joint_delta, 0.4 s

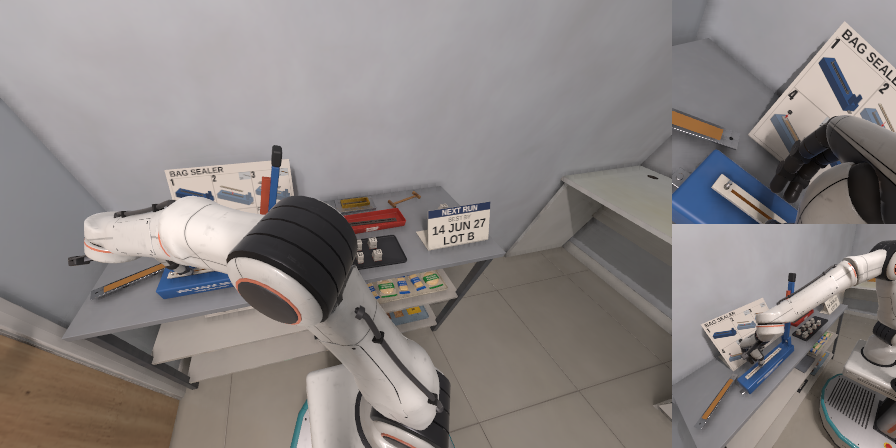R joints -56 24 89 -56 60 58, 515 494 900, 0 -4 -100, 100 4 0, 30, tips 21 41 176, 33 92 177, 9 92 178, -14 57 92, -30 55 84. Torso joints 391. Base. Camera 21 141 1462, 71 -15 -69, -20 -98 0

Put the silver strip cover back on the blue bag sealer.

R485589332547531375510t500494501i501506501m500505500r500500502l500500501 B500500500
